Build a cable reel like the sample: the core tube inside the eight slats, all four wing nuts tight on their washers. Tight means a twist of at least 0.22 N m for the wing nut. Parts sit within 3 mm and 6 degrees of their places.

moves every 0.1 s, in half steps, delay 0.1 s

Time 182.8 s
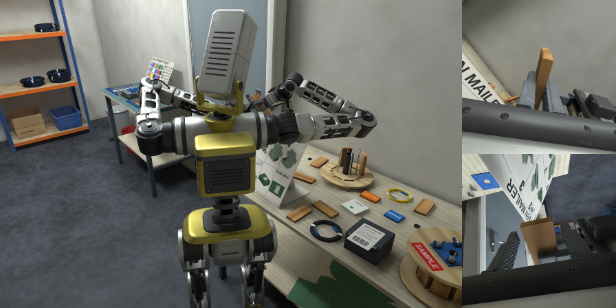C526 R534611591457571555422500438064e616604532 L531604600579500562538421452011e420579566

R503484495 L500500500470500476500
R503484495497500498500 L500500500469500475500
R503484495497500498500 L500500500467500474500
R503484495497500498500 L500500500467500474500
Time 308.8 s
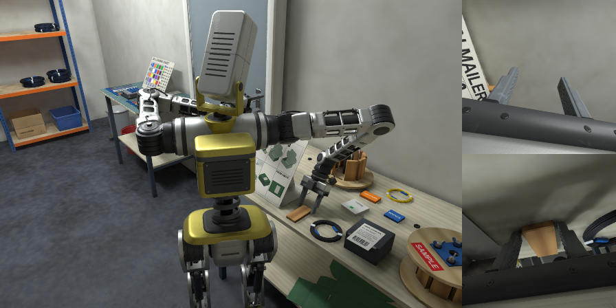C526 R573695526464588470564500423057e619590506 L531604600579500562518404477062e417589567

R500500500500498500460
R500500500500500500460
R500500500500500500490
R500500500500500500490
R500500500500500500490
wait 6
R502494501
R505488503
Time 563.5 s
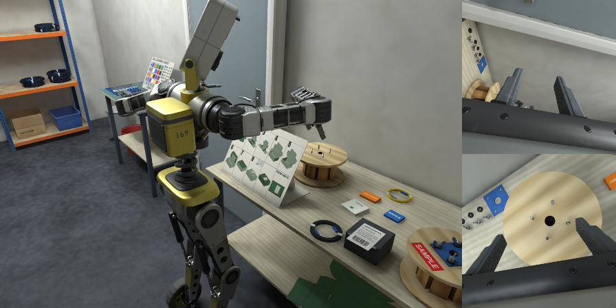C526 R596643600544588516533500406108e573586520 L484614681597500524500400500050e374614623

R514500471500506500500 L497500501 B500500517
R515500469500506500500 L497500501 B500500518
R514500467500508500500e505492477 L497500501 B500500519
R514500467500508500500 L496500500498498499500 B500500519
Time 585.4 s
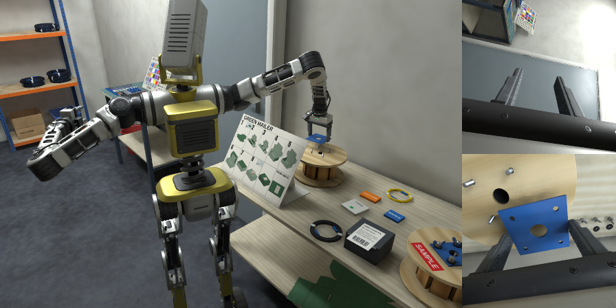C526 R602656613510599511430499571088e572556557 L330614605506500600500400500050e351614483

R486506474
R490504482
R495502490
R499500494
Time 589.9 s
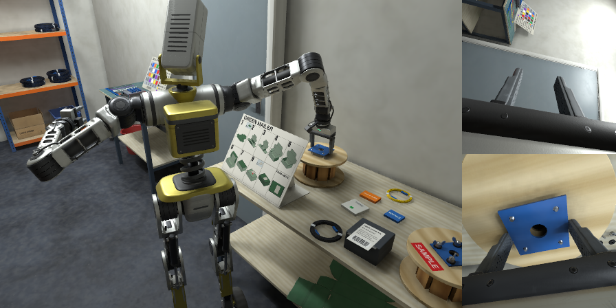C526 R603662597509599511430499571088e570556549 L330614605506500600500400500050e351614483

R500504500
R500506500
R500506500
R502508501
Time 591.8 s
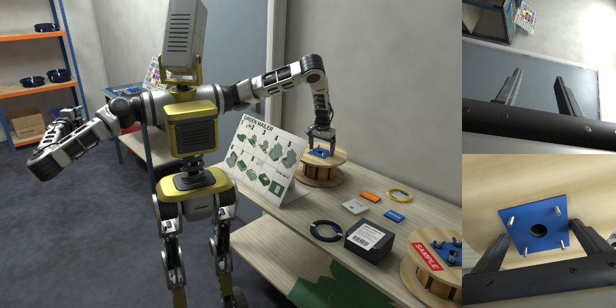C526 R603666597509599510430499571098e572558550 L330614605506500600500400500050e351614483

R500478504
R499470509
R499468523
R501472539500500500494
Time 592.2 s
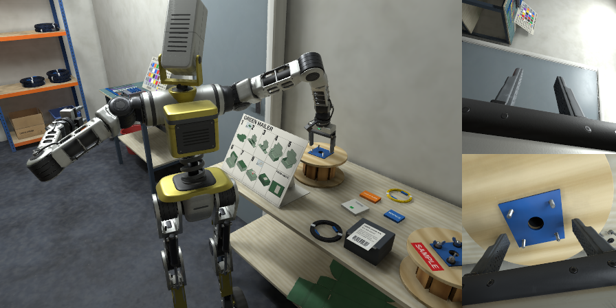C526 R603660599510599510430499571098e570556549 L330614605506500600500400500050e351614483

R505482555501500498500
R507490566501502498489
R507496571501504498500
R504502574502504497488
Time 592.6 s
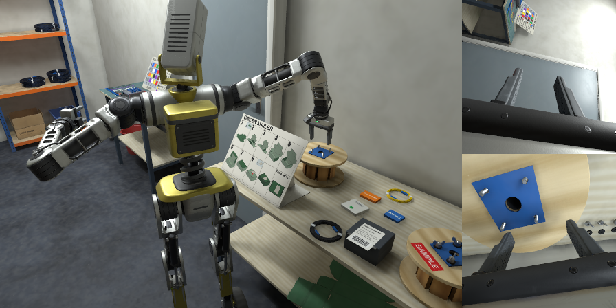C526 R604657611510599511431499572081e572556555 L330614605506500600500400500050e351614483

R506506575503504495500
R505508577505506496488
R507508578505506496500
R507508578503506495488
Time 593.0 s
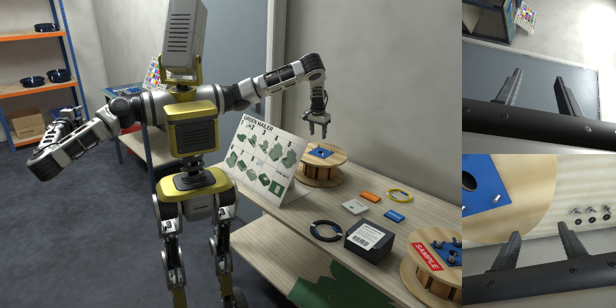C526 R605658627513598513433499575058e575560566 L330614605506500600500400500050e351614483

R505510577503506495500
R503510576503504495491
R505512573503504495500
R506516568504504498496
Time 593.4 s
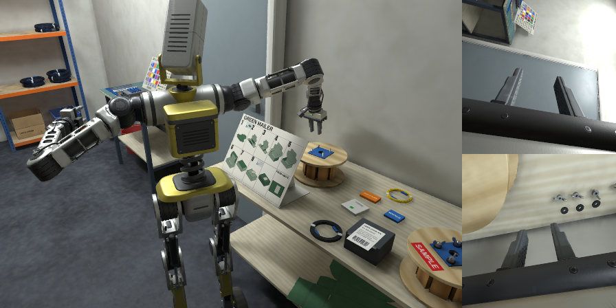C526 R606660644517598514436500577037e577566577 L330614605506500600500400500050e351614483

R505526563504504498500
R504538557
R502548552
R503552547
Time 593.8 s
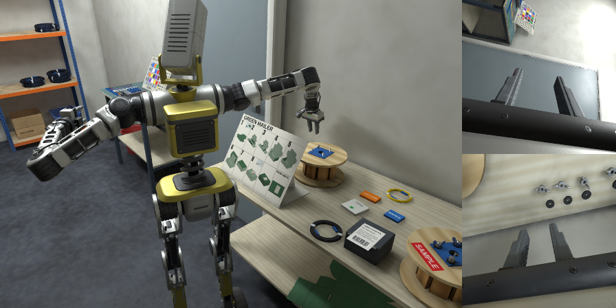C526 R607667657519597515438500579033e578576588 L330614605506500600500400500050e351614483

R503552540
R502554530
R501554520
R500552512
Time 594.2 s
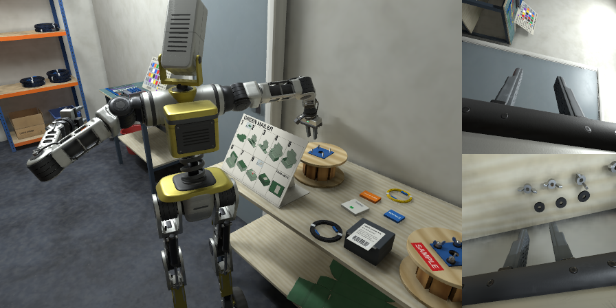C526 R608678665519597515438500579033e576588597 L330614605506500600500400500050e351614483

R501546506
R501538503
R501528503
R499518502
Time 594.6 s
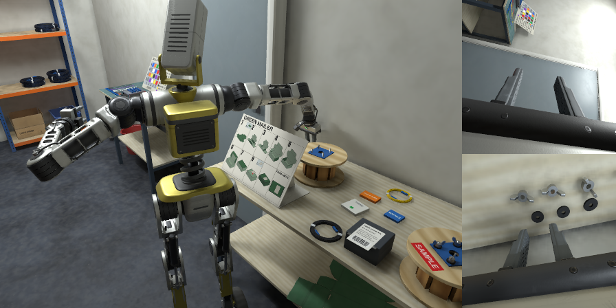C526 R608688666519597515438500579033e573595601 L330614605506500600500400500050e351614483

R500510500
hold
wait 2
R500502500
R500506500500500500503
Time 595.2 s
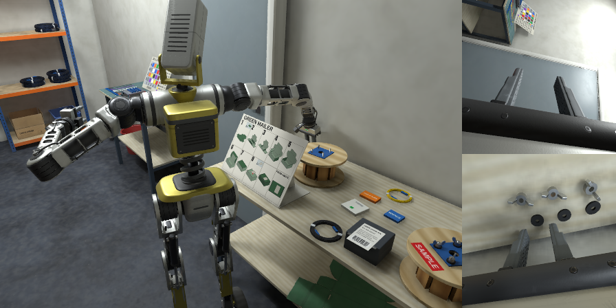C526 R608690666519597515438500579033e573597602 L330614605506500600500400500050e351614483

R502514501
R502520501498500499495
R502520501
R502518501
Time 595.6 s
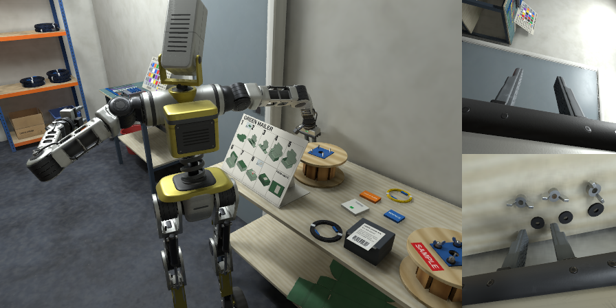C526 R608692666519597515438500579030e572599603 L330614605506500600500400500050e351614483

R503514499
R500510500
R499506502
hold
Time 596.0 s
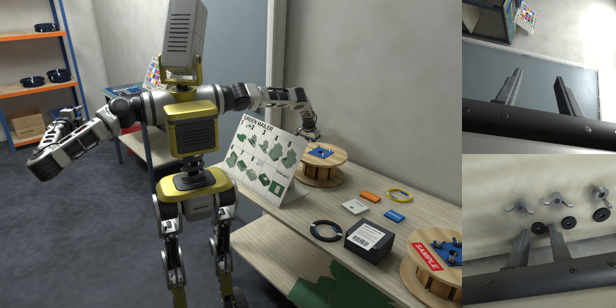C526 R608695666519597515438501579030e570602604 L330614605506500600500400500050e351614483

hold
hold
R500502500500500500471
hold
hold
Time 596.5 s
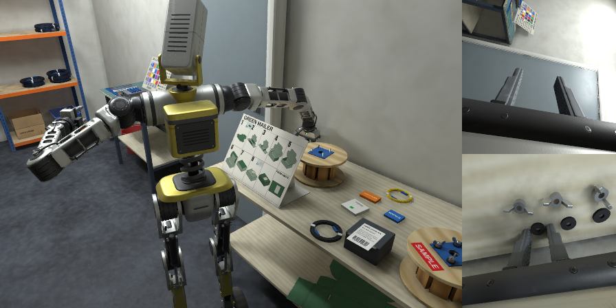C526 R608695667519597515438500578020e570602605 L330614605506500600500400500050e351614483

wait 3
R503498499
R503494499
R500484500
R498474499
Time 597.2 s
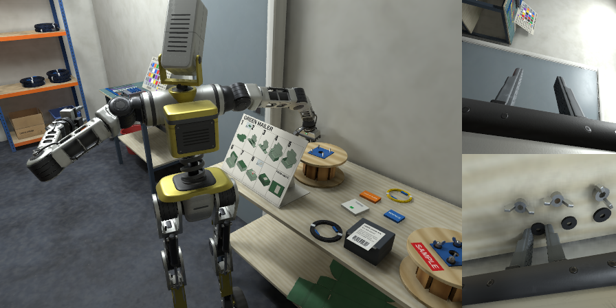C526 R608695666519597514438501578020e571602604 L330614605506500600500400500050e351614483

R498460499
R498450499
R499442494
R500438486
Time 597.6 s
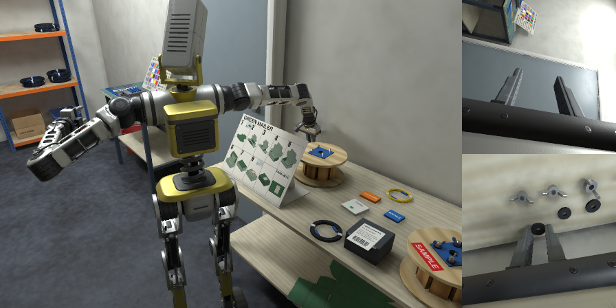C526 R608687666520597515438501579020e573596601 L330614605506500600500400500050e351614483

R499438476
R496442469
R496446459
R495448449499502502500
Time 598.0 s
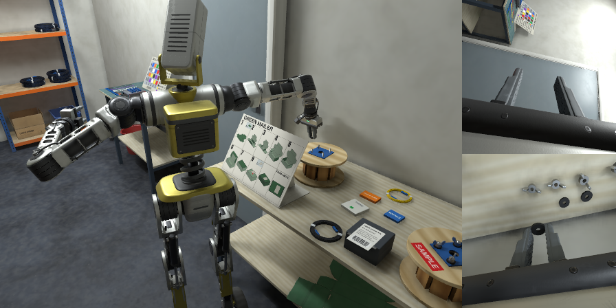C526 R608674661520597515438501578020e576584594 L330614605506500600500400500050e351614483

R496452443
R499456442499504502500
R497464441499508502500
R497472438500514500500
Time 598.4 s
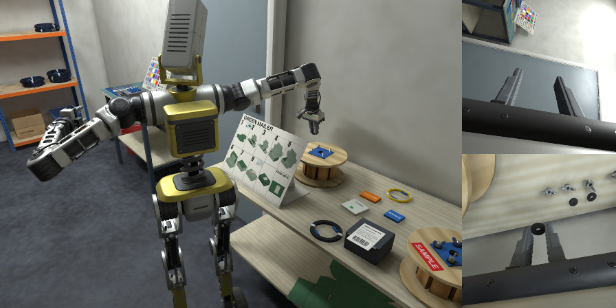C526 R607663650519597514439500580020e577571584 L330614605506500600500400500050e351614483

R497482431500522500500
R497488427500528500500e491460459
R498492425500530500500
R498494425500532500500
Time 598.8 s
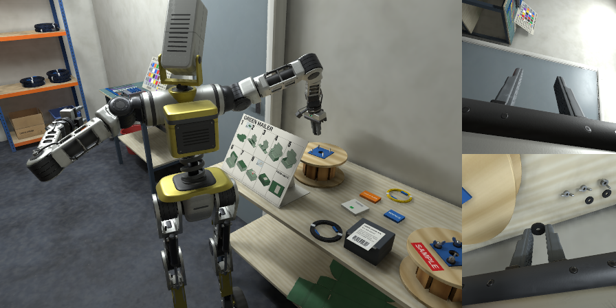C526 R606659635522597512452500588020e575561576 L330614605506500600500400500050e351614483

R497494424499532502500
R496492426499532502500
R496494426500532500500
R497496427500532500500
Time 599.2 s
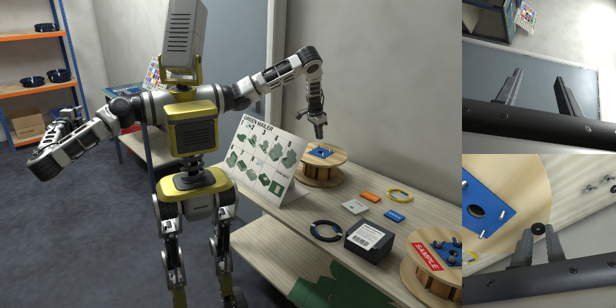C526 R605657619523597506474500597020e572553569 L330614605506500600500400500050e351614483

R498494425500532500500
R496494426500532500500
R495496430500528500500
R496498436497524501500
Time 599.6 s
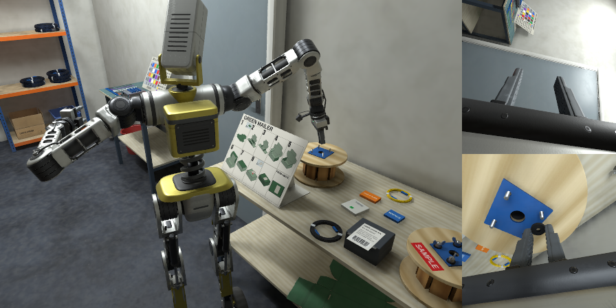C526 R605656603524597501498499600020e568546564 L330614605506500600500400500050e351614483

R496502443499516502500
R495508452500510500500
R498510463
R500512471
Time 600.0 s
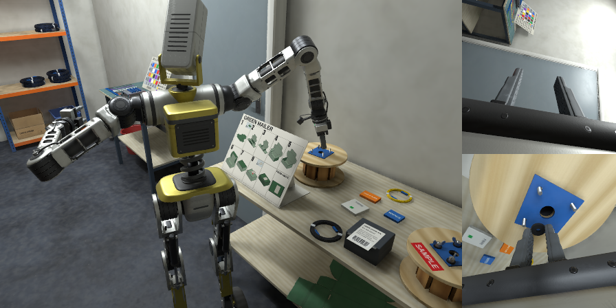C526 R604657591524597498511500599020e565543561 L330614605506500600500400500050e351614483

R500510481
R499508487
R498508492
R499506497
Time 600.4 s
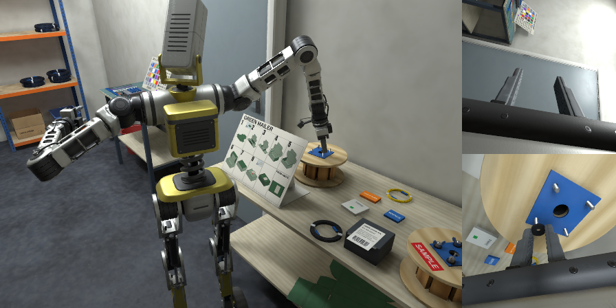C526 R603659586524597497511500599020e565543560 L330614605506500600500400500050e351614483

hold
hold
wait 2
R502502501
R502504501
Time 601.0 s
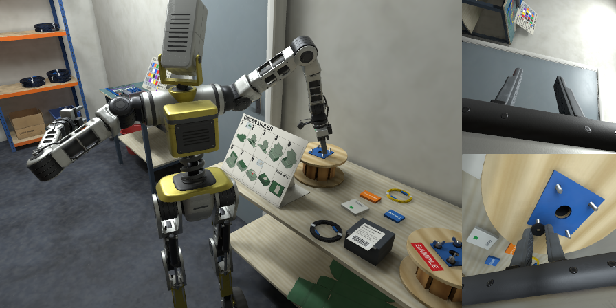C526 R603660586524597497511500599020e566544561 L330614605506500600500400500050e351614483

R500504500
R498504499
R500506500
R500508500
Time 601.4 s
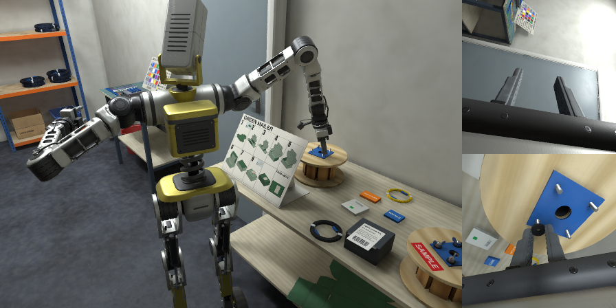C526 R603660586525597498511499599020e566544561 L330614605506500600500400500050e351614483

R500510500
R500512500
R499514502
hold
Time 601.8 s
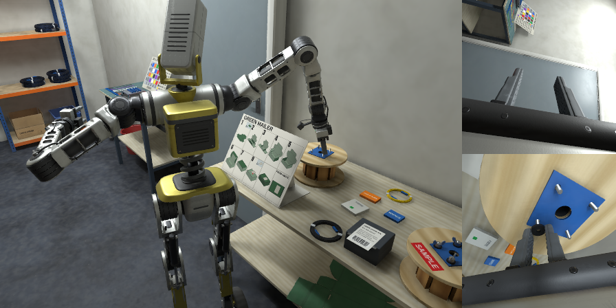C526 R604660586525597498511500599020e566544562 L330614605506500600500400500050e351614483

hold
hold
R497506501
R497502501
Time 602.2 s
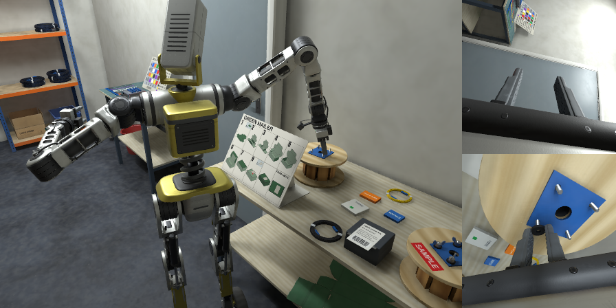C526 R604660586525597497511500599020e566544562 L330614605506500600500400500050e351614483

R497500501498500499500
R497500501499502494500
R500498500499500490500
R498498499499500487500
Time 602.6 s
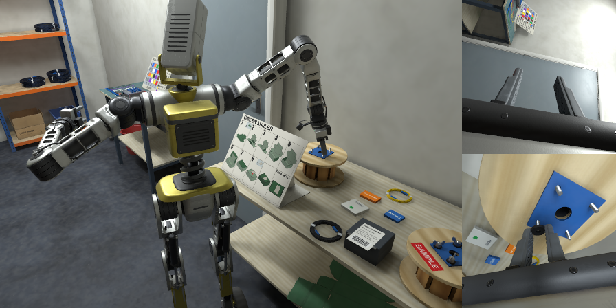C526 R603660586527596497512500599020e566543564 L330614605506500600500400500050e351614483

R497498501499500490500e494494520
R497500501500500493500e497498508
hold
R500500500
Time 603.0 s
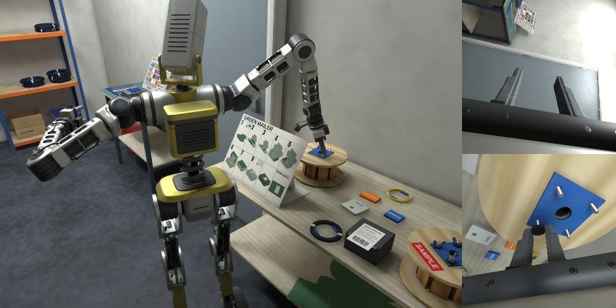C526 R603660586534594496512500599020e565542568 L330614605506500600500400500050e351614483

hold
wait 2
R501502498
hold
R502504501
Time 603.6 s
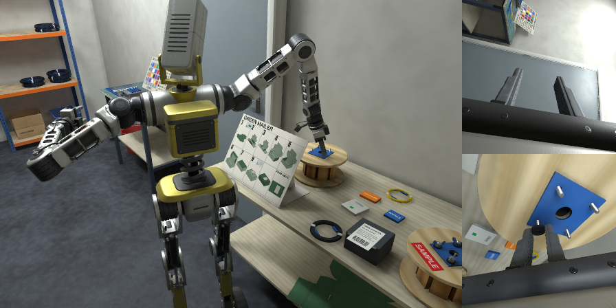C526 R603660586534594496512500599020e565542568 L330614605506500600500400500050e351614483

R502504501
R501504498
R501504498
hold
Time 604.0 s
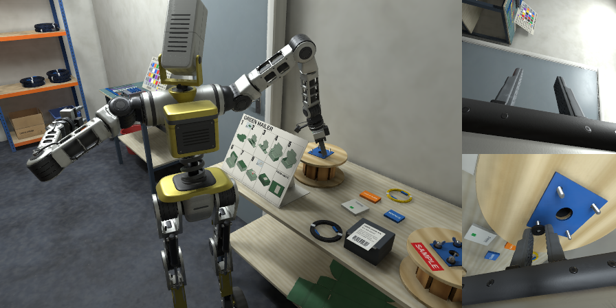C526 R603661586534594496512500599020e565543568 L330614605506500600500400500050e351614483

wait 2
R500502500
R500504500
R500506500
R499508502
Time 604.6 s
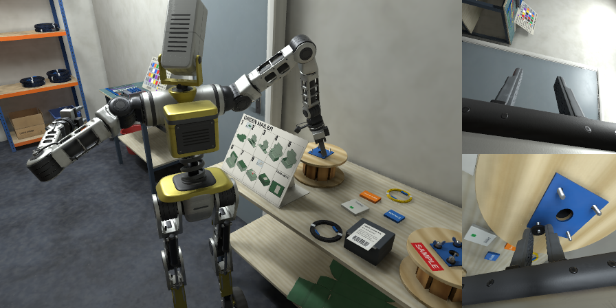C526 R603662586534594496512500599020e566543568 L330614605506500600500400500050e351614483

R499508502
R500508500
R500508500
hold
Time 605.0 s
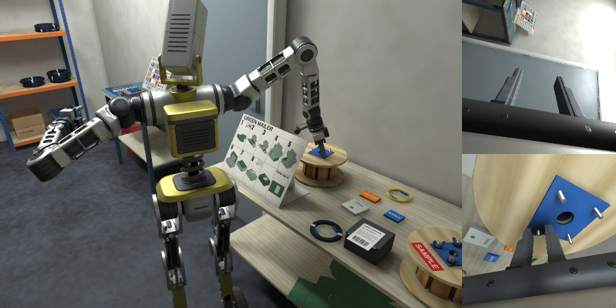C526 R603663586534594496512500599020e567545568 L330614605506500600500400500050e351614483

R500502500
hold
hold
R500500500500500500515
R500500500500500500512
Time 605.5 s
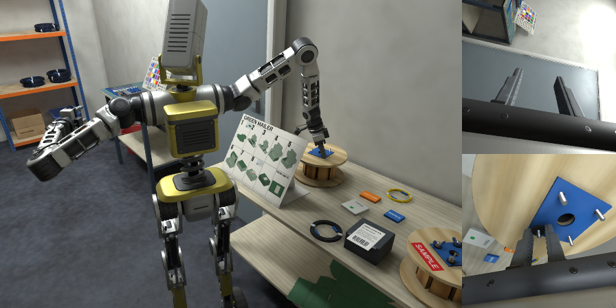C526 R603664586534594496512500599020e567545567 L330614605506500600500400500050e351614483

hold
hold
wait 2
R500494500
R501486503
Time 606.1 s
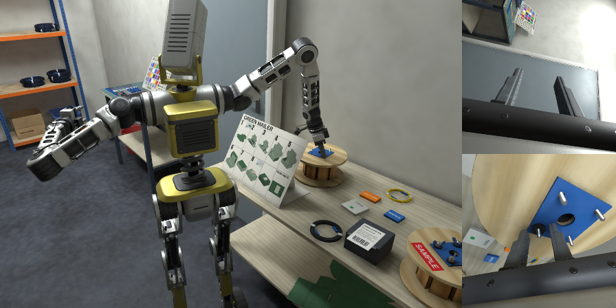C526 R603664586534594496512500599032e567545567 L330614605506500600500400500050e351614483

R499478509
R499474516
R500472533
R498474551500498500500
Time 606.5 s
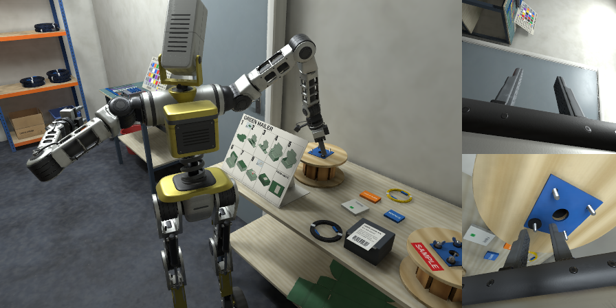C526 R603660588534594496512500599032e565542569 L330614605506500600500400500050e351614483

R498484565500492500500
R500492574499486502500
R498500580498480503500
R498502584500474504500
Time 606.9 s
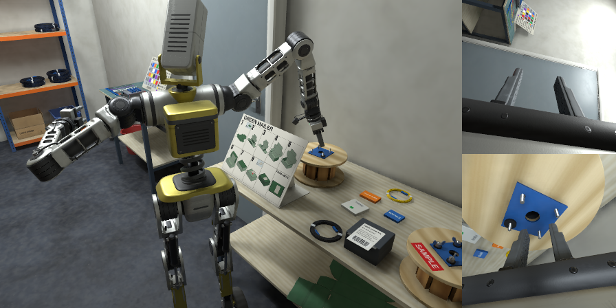C526 R603656601534594498506500600032e564541574 L330614605506500600500400500050e351614483

R497508586500470504500
R497510586501470503500
R498510584501468503500
R498508584500468504500
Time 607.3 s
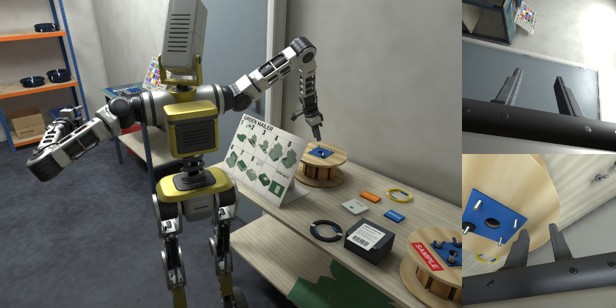C526 R602657619531595503486501599032e568548577 L330614605506500600500400500050e351614483

R497508582500468504500
R497508582500468504500
R499508583500468504500
R498508584500468504500
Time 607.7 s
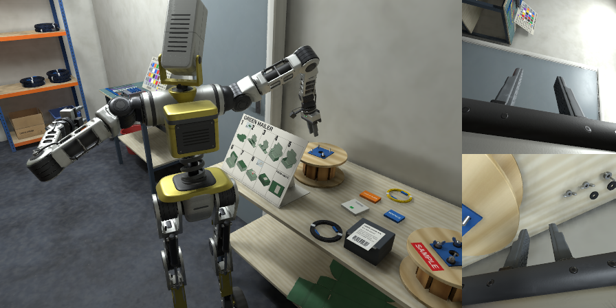C526 R602659637526596510463501593032e573557581 L330614605506500600500400500050e351614483

R497512582499470502500
R497514579499474502500
R498522573501480503500
R499532568502486501500
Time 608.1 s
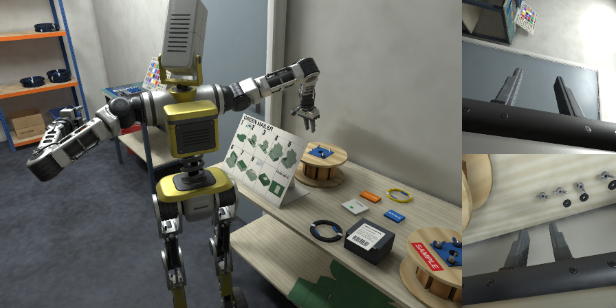C526 R601662655521597513443501582032e576569588 L330614605506500600500400500050e351614483

R499542564
R500548559
R499552549500500500500
R497554538
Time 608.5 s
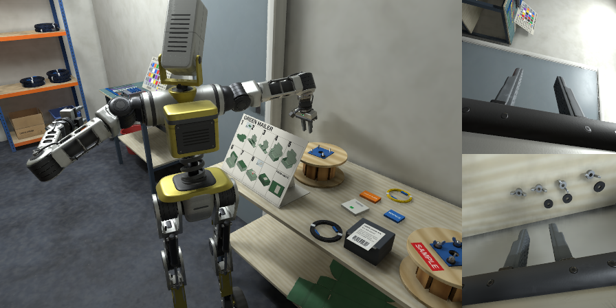C526 R601670668519597515438500579032e575586597 L330614605506500600500400500050e351614483

R498556525
R499554516
R501550510
R503542507
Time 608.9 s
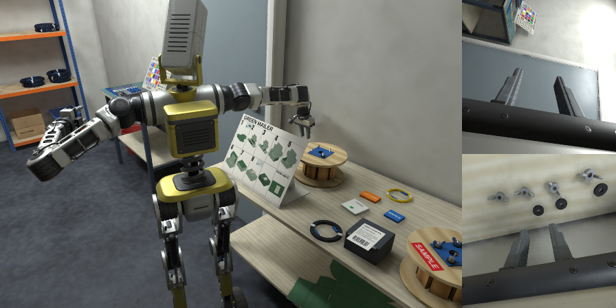C526 R601682674519597515438500579032e572599603 L330614605506500600500400500050e351614483

R502530504
R501520503
hold
hold
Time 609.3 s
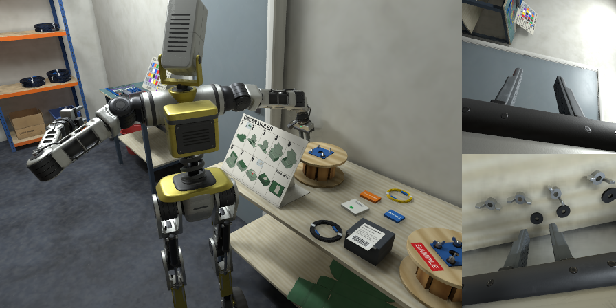C526 R601689675519597515438500579032e569605606 L330614605506500600500400500050e351614483

R501500498
hold
hold
R500504500
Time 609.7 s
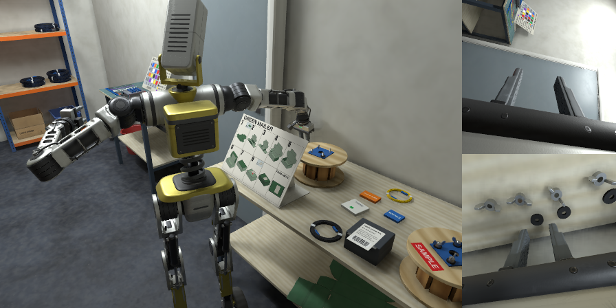C526 R601689675519597515438500579032e569605606 L330614605506500600500400500050e351614483

R500508500
R500514500
R501518498500500500503
R501522498
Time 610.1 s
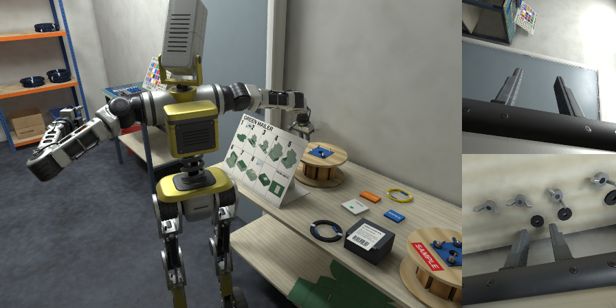C526 R601691675519597515438500579032e569606606 L330614605506500600500400500050e351614483

R501520498500500500495
R501516498
R503510499
R500506500
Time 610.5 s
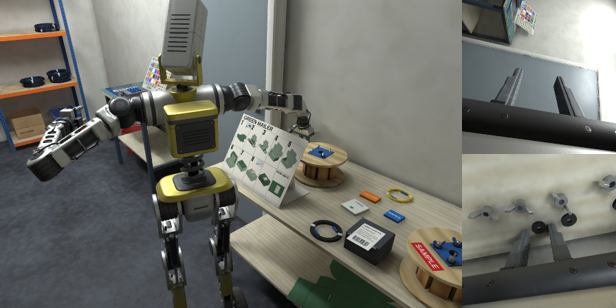C526 R602695675519597515438500579030e567609607 L330614605506500600500400500050e351614483

R502504501
R500504500
hold
hold
R500504500500500500470
